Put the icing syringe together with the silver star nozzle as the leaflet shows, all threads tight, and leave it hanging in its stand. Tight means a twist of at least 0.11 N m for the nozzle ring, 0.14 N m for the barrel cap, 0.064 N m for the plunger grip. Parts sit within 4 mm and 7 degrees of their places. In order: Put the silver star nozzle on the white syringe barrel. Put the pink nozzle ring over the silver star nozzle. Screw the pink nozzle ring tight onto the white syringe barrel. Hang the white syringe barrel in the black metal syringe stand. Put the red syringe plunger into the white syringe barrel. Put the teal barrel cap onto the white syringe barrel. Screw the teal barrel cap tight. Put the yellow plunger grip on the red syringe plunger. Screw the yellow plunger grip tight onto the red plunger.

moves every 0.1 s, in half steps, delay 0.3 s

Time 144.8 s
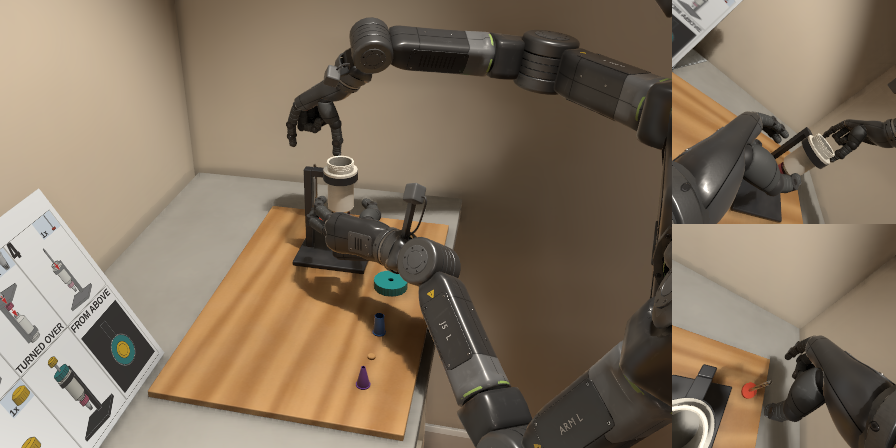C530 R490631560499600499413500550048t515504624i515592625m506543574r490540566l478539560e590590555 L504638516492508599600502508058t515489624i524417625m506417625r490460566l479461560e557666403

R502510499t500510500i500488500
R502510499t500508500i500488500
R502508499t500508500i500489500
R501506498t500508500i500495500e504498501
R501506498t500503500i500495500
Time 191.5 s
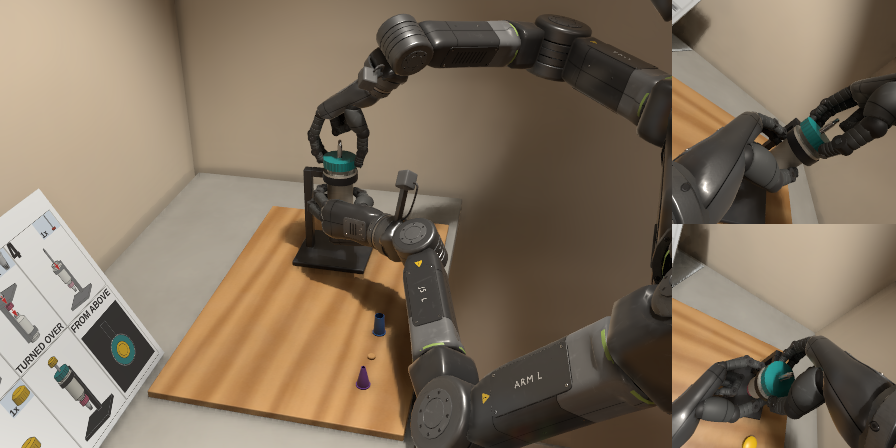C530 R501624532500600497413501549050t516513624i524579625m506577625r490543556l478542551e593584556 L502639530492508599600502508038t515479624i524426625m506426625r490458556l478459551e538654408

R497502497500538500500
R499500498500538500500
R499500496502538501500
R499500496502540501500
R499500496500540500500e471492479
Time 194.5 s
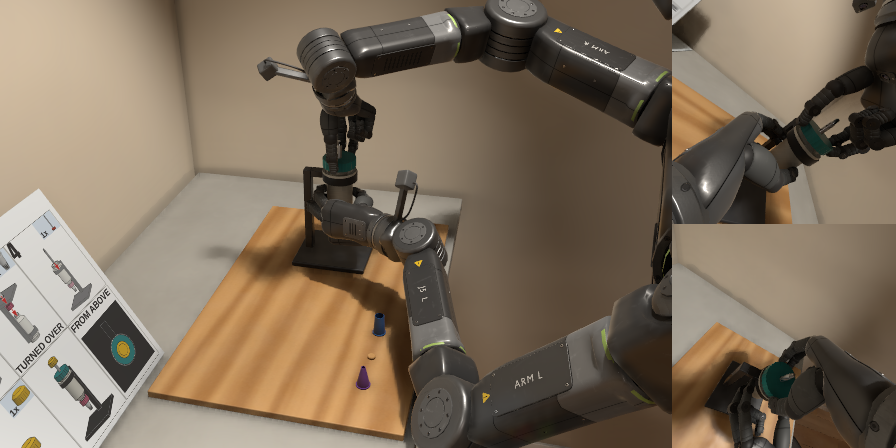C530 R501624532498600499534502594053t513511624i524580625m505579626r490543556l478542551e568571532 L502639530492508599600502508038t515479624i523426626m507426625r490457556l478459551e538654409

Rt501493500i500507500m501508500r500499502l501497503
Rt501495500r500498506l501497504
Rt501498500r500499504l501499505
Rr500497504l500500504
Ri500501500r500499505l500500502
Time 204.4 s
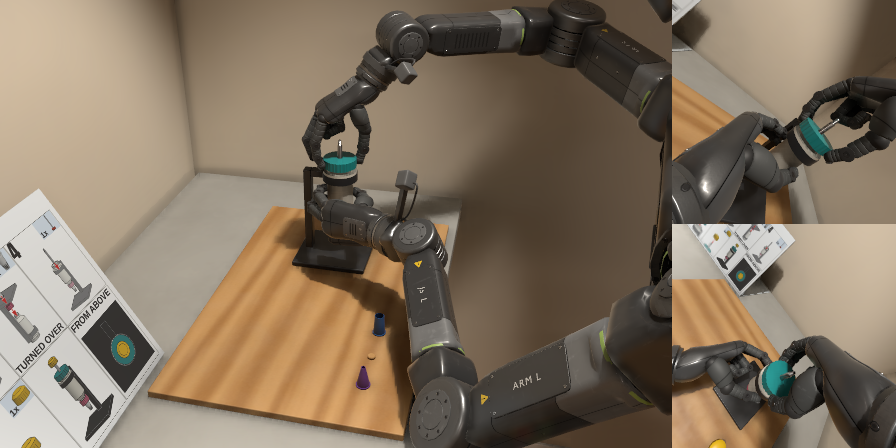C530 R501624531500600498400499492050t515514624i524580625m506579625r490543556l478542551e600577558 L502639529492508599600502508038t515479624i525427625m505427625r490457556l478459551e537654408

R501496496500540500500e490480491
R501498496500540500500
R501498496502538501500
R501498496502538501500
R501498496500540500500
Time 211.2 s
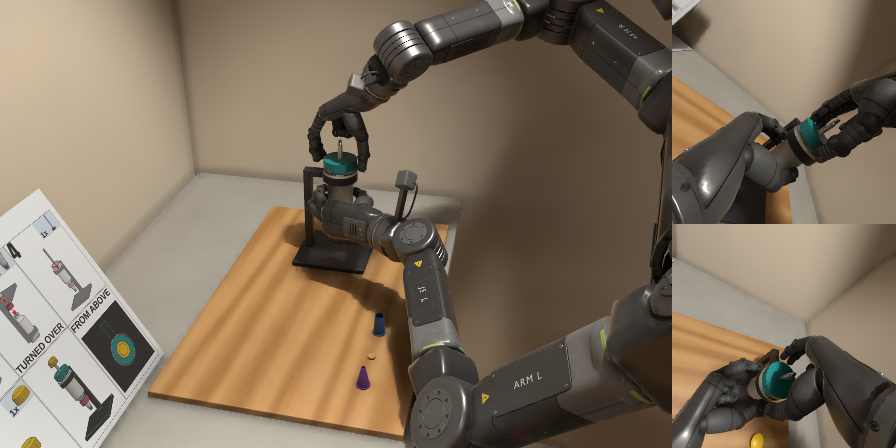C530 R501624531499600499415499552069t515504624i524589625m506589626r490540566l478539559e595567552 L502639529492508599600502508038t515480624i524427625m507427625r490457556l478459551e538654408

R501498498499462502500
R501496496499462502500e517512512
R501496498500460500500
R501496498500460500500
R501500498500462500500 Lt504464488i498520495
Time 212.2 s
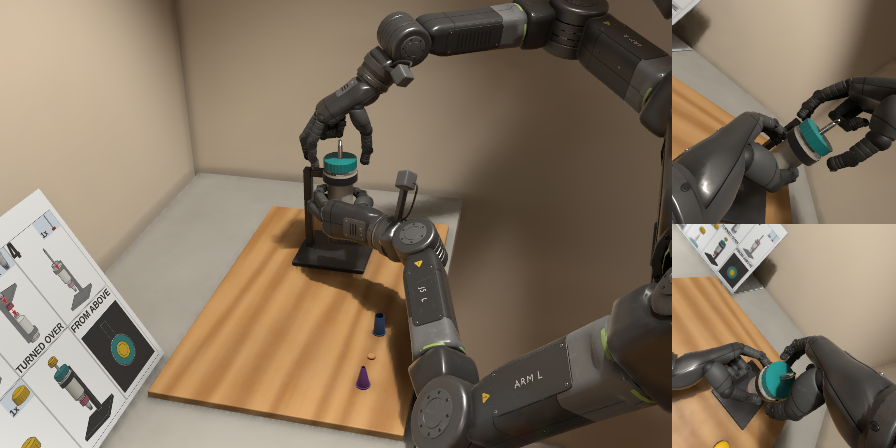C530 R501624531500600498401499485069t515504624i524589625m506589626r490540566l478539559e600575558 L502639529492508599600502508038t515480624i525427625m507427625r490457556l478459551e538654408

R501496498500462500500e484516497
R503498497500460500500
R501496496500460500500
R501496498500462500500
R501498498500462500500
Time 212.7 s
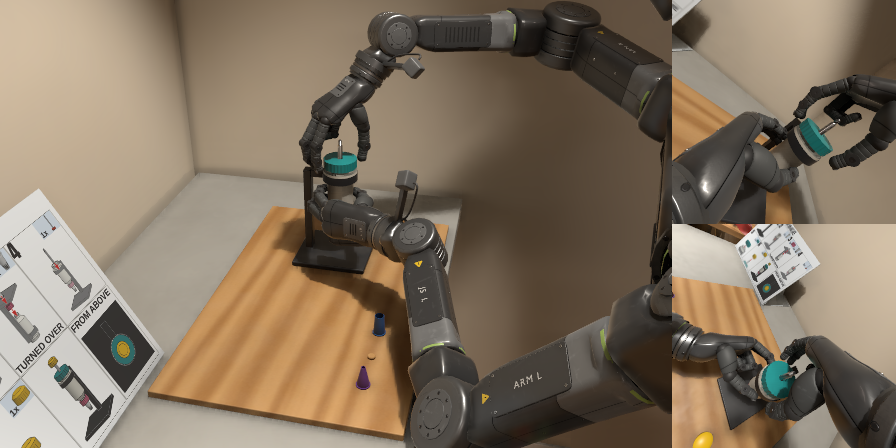C530 R501625531501600498412500452069t515504624i524589625m506589626r490540566l478539559e597580558 L502639529492508599600502508038t516480624i525427625m507427625r490457556l478459551e537654408

R501500496500460500500e475508486
R501498496500460500500
R501496496502462501500
R502500499502462501500
R500498500500462500500
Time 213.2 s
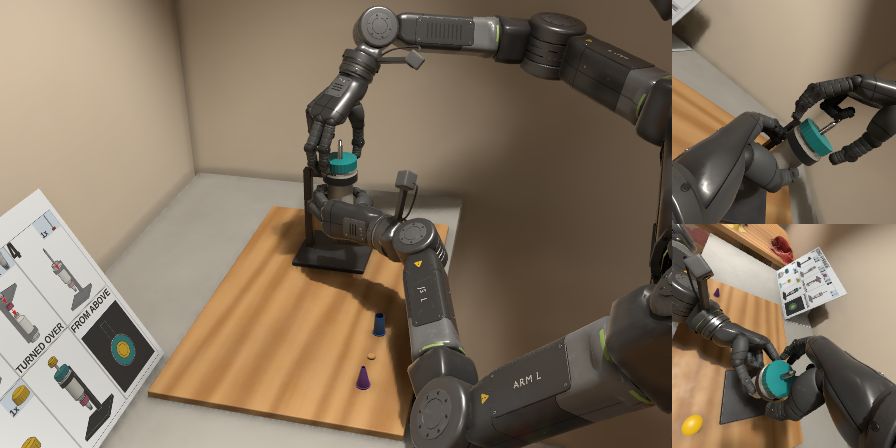C530 R501624531501600498434499425069t515504624i524589625m506589626r490540566l478539559e591583555 L502639529492508599600502508038t515480624i525427625m507427625r490457556l478459551e538653408

R501496498500462500500
R501496496500462500500
R501498496500468500500
R501498496500478500500
R501496498502488499500
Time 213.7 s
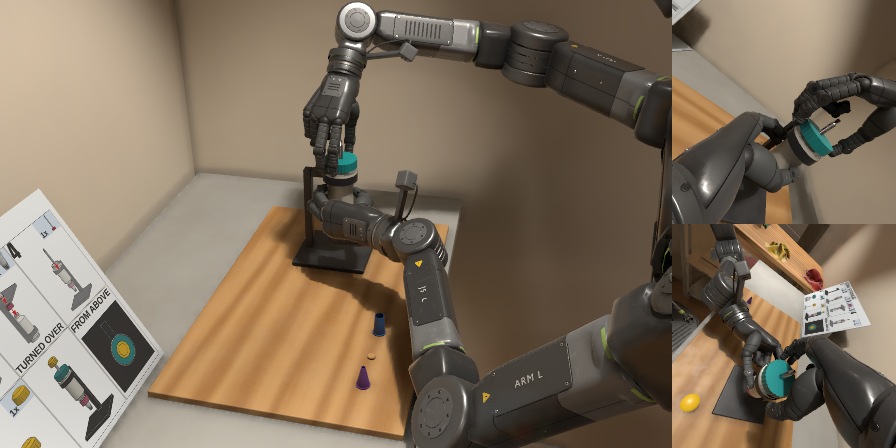C530 R501625531501600498464499407069t515504624i524589625m506589626r490540566l478539559e582585549 L502639529492508599600502508038t516480624i525427625m507427625r490457556l478459551e538653408

hold
hold
R503498497500502500500
hold
Lt505464487m498517494
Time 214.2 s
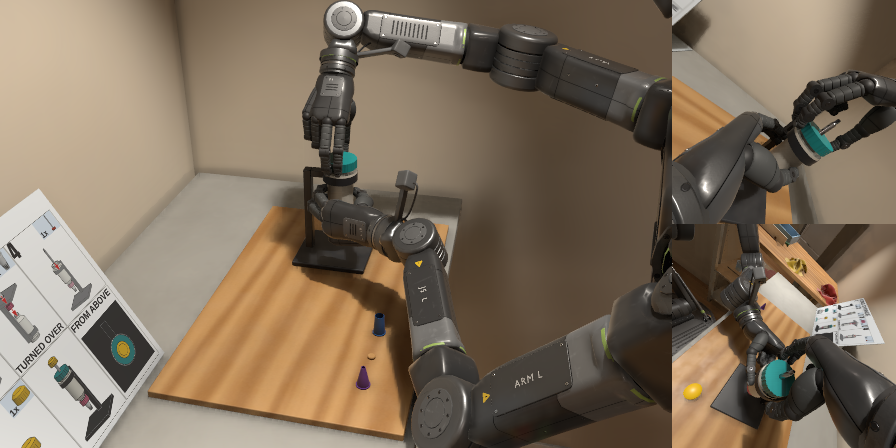C530 R501625531502600499475500403069t515504624i524589625m506589626r490540566l478539559e578585546 L502639529492508599600502508038t516480624i525427625m507427625r490457556l478459551e538653408

Rt500503500i500496500m500497500
Rt500505500i500494500m500495500
Rt500505500i500494500
Rt500505500i500494500m500495499
Rt500505500i500495500m500495499
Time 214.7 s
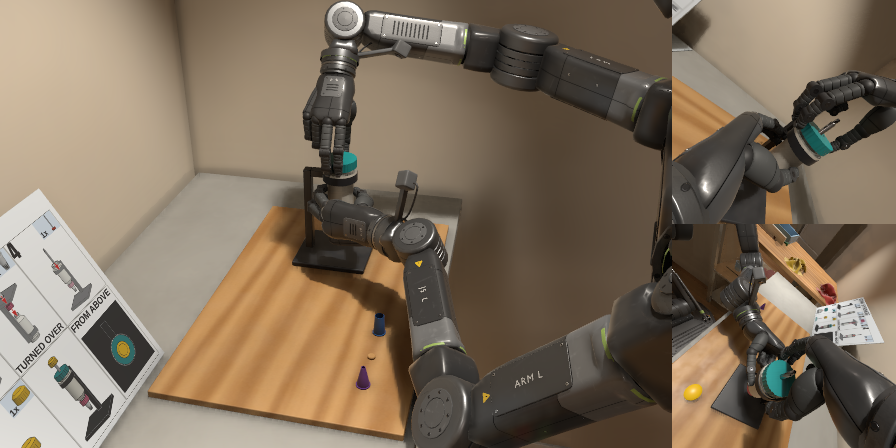C530 R501625531502600499474499403064t515507624i524585625m506586626r490540566l478539559e579585547 L502639529492508599600502508038t516480624i525427625m506427625r490457556l478459551e538653408

Rt500505500i500499500m500495500
Rt500504500m500496500
Rt500499500m500500501
R501498498t501505500i500496500m500498500
Rt501510499i499493500m500495499r500500497l501500498
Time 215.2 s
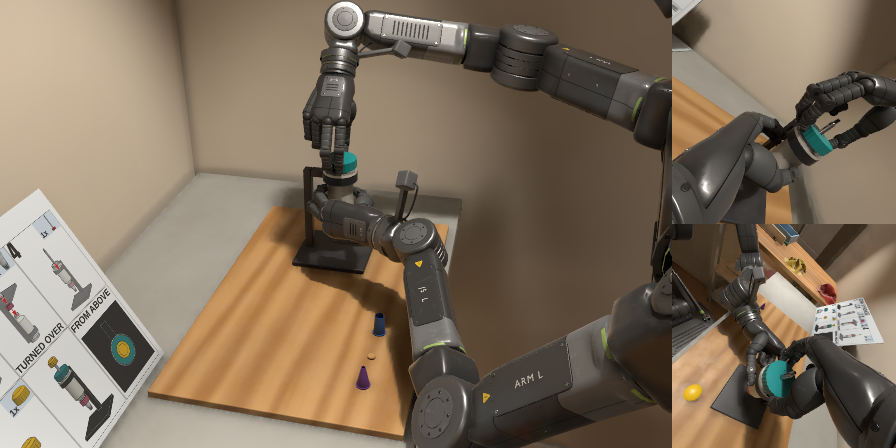C530 R501625530502600499474499403053t515513624i524582625m506580625r490540566l478539559e579585547 L502639529492508599600502508038t516480624i525427625m506427625r490457556l478459551e538653408

Rt501515498i499492499m500493498
Rl501501497
Rt501514498i499490499m500492498r500500497
Rl500500498 Lt503464487i497520494
Rr500500497l500500498
Rr500500497l500500498
R502496499500508500500
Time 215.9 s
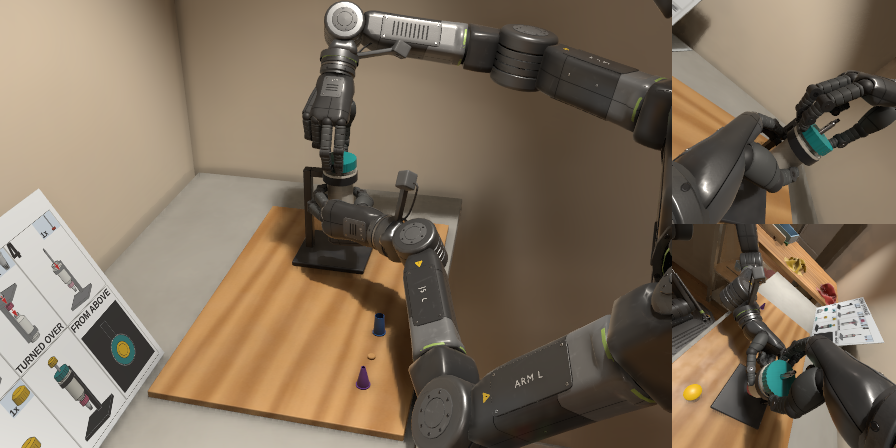C530 R501625531502600499474499403050t515515624i524581625m506579625r490540562l479540556e579585547 L502639529492508599600502508038t516480624i525427625m506427625r490457556l478459551e538653408

R502496499500516500500t500514498r500501497l500501498
R502498499500526500500e532494520
R503498497500534500500
R502496499502538501500i499491499r499501499l500501498
R501496498502540501500
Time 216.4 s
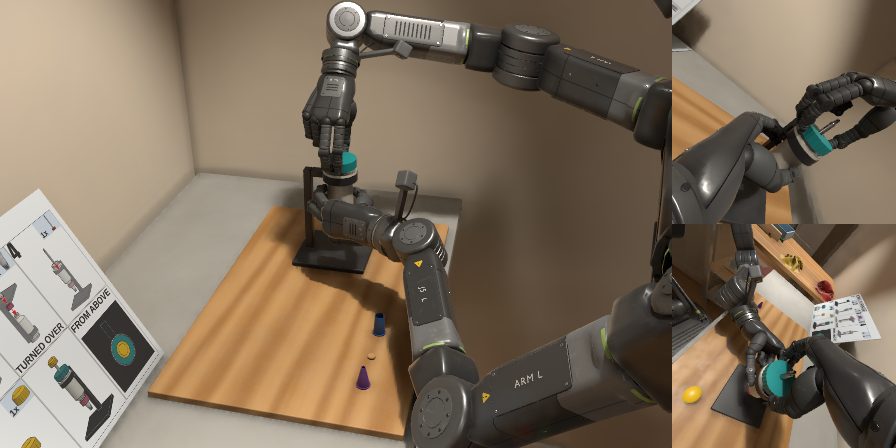C530 R501625531502600498467499406050t515515624i524580625m506579625r491541558l479541553e582585549 L502639529492508599600502508038t515480624i524427625m506427625r490457556l478459551e538654408

R501498498500540500500
R503498497499540502500t502514498m500493499r500502499
R503498497499538502500
R501496498500538500500e526486512
R501496498500538500500
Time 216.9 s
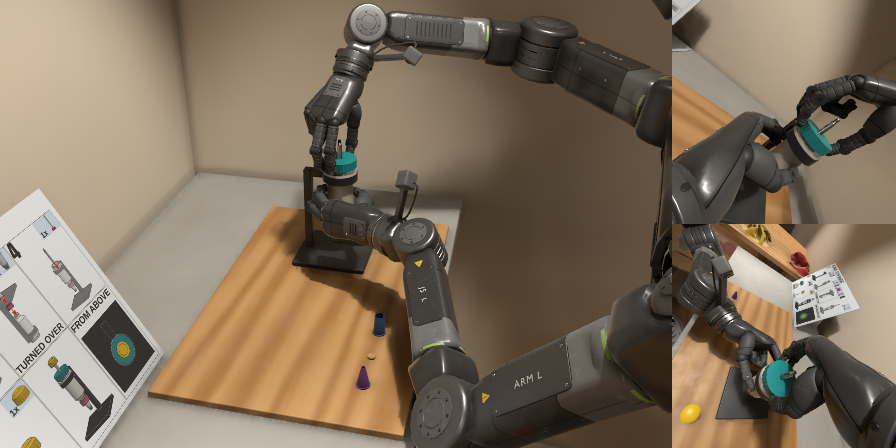C530 R501625531501600498437500423050t514515624i524580625m506579625r490542556l478542551e591584555 L502639529492508599600502508038t515480624i524427625m506427625r490457556l478459551e538654408

R501496496500540500500
R501496496500540500500
R501496496500538500500
R501498496502538501500e514480502
R501498496502538501500
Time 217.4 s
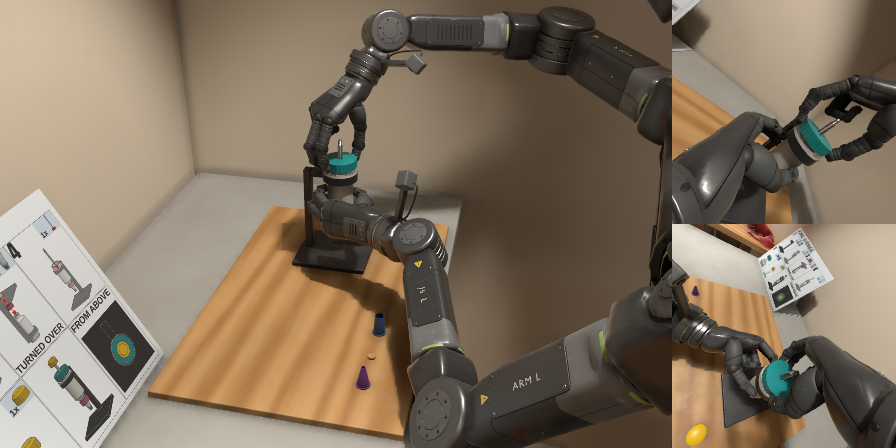C530 R501625531501600498414499449050t514514624i524580625m506579625r490543556l478542551e598580558 L502639529492508599600502508038t515480624i524427625m506427625r490457556l478459551e537654408

R501496496500538500500
R501496496500540500500
R501496496500540500500e504474495
R501496496500540500500
R501498496500538500500
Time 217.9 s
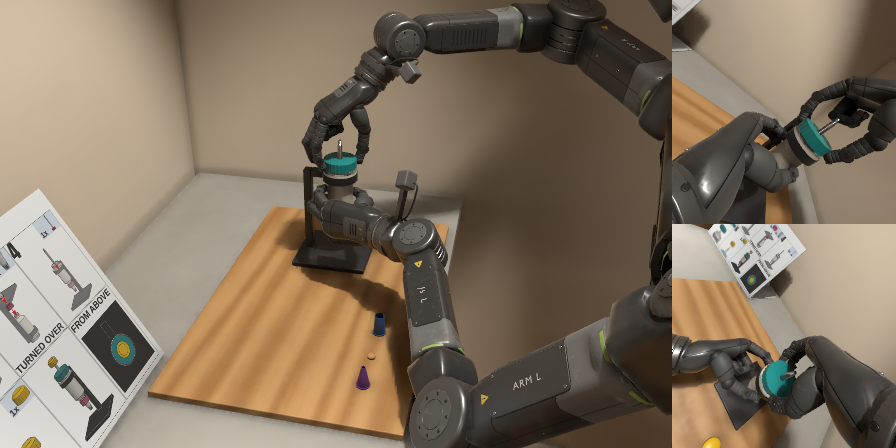C530 R501625531500600498402500481050t514514624i524580625m506579625r490543556l478542551e600575558 L502639529492508599600502508038t515480624i524427625m506427625r490457556l478459551e537654408

R501498496500538500500t503515499
R501496496500540500500 Lt502464488
R501496496500540500500
R501496496502538501500e485482487
R501498496502538501500
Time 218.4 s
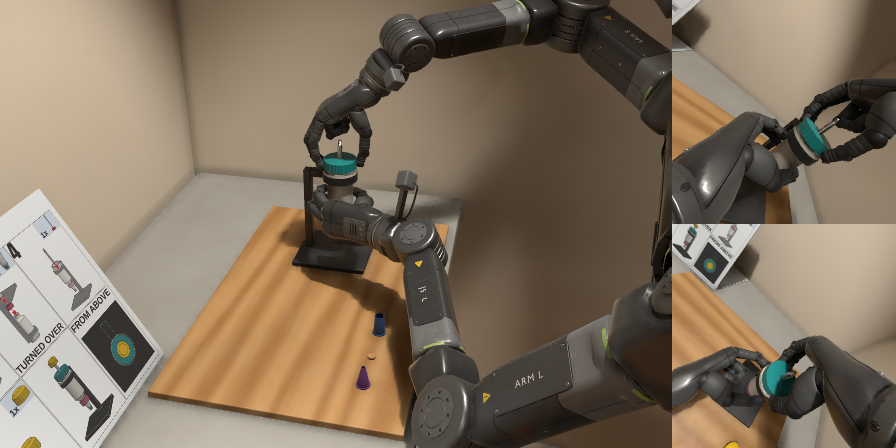C530 R501625531499600498401500516050t514514624i524580625m506579625r490543556l478542551e599570556 L502639529492508599600502508038t515480624i524427625m506427625r490457556l478459551e538654408

R501498496500540500500
R501496496500540500500
R501496496500540500500e473484479
R500496494500538500500
R501496496500538500500
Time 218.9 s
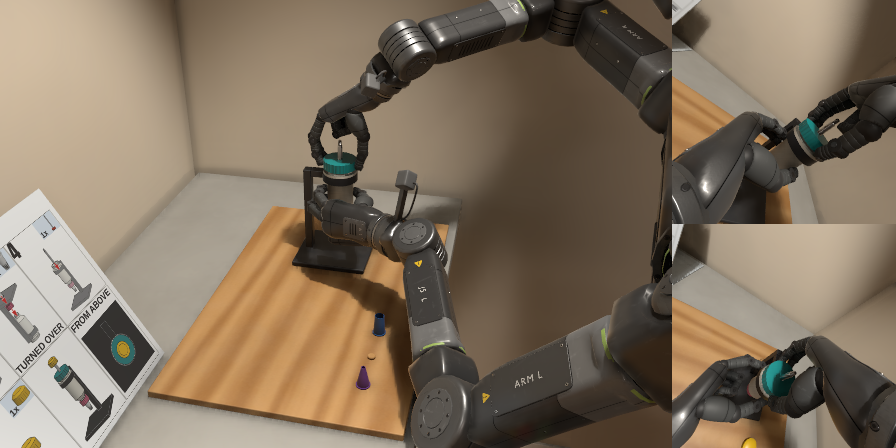C530 R501625531499600498413499550050t515514625i524580625m506578625r490543556l478542551e595566552 L502639529492508599600502508038t515480624i524427625m506427625r490457556l478459551e538654408

R501496496500538500500
R501496496500540500500
R501496496500540500500e468488474
R501496496501540498500
R501496496502538499500
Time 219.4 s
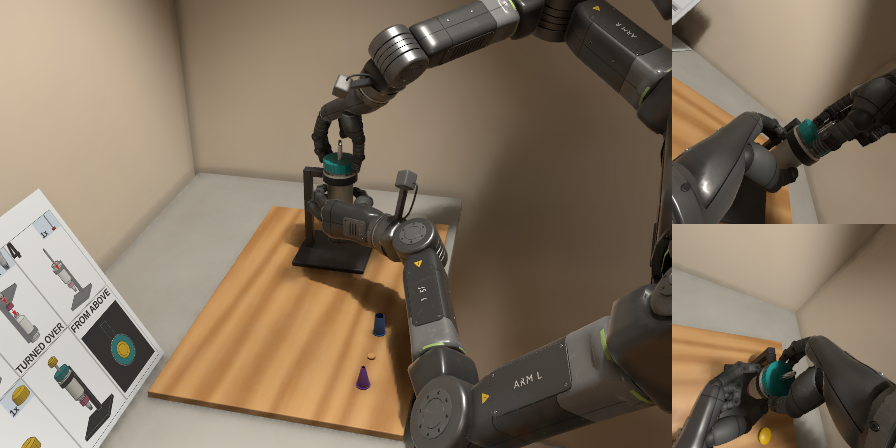C530 R501625531498600499435500576050t515514625i524580625m506578625r490543556l478542551e588564547 L502639529492508599600502508038t515480624i524427625m506427625r490457556l478459551e538654408

R501498496502538501500
R501498496500538500500
R501498496500540500500
R499498496500540500500
R499498496501538498500e471498470
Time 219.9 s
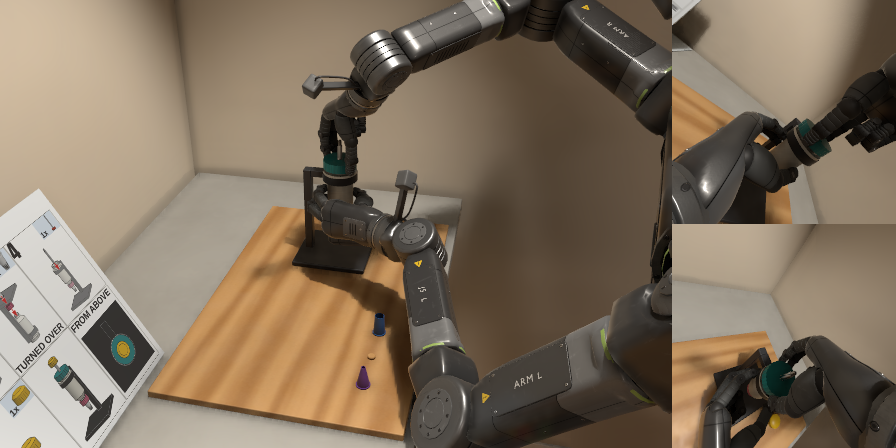C530 R502625531498600500465499594050t515514625i524580625m506578625r490543556l478542551e581562541 L502639529492508599600502508038t515480624i524427625m506427625r490457556l478459551e538654408

R501498496501538498500
R501498496500540500500t505515498
R501498496500540500500
R501498496500538500500
R501498496500538500500
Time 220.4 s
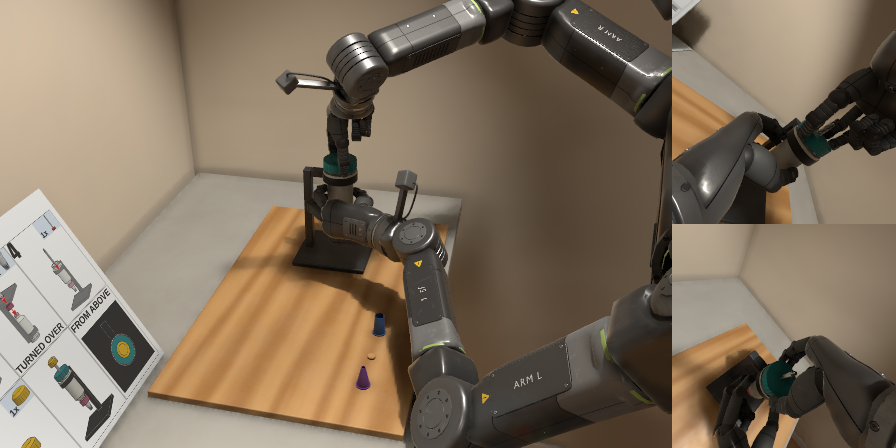C530 R502625531498600501500499600050t513514625i524580625m507579625r490543556l478542551e574563535 L502639529492508599600502508038t515480624i524427625m506427625r490457556l478459551e538654408

R501498496500532500500
R501498496502524499500t507515498m499493499
R501496498500514500500
R501496498500506500500
hold
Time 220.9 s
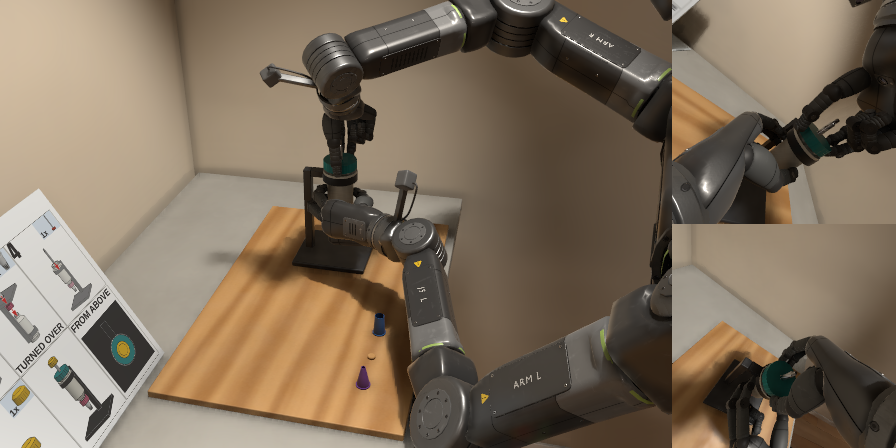C530 R502625531498600501530500595050t512515624i524580625m507579625r490543556l478542551e569565530 L502639529493508599600502507038t515480624i524427625m506427625r490457556l478459551e537654408

Rt509515498
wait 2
Rt509519497i498489499m499491498
Rt509521496m499490498
R501498498500504500500
R501496498500508500500
R501496498500512500500
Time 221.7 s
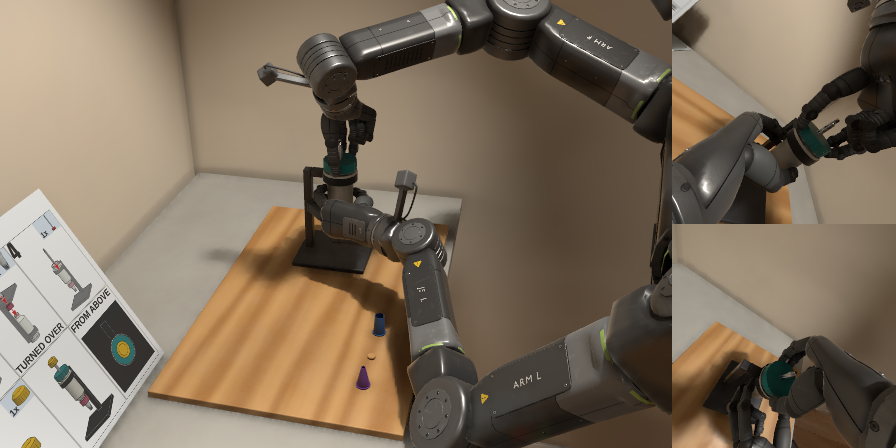C530 R502625531499600501533500594050t513515624i524580625m506579626r490543556l478542551e568565530 L502639529493508599600502507038t515480624i524427625m506427625r490457556l478459551e537654408

R501498498502516501500
R501498498502518501500
R502496499500516500500
R502498499500514500500t511521496e491502489
R501498498500512500500
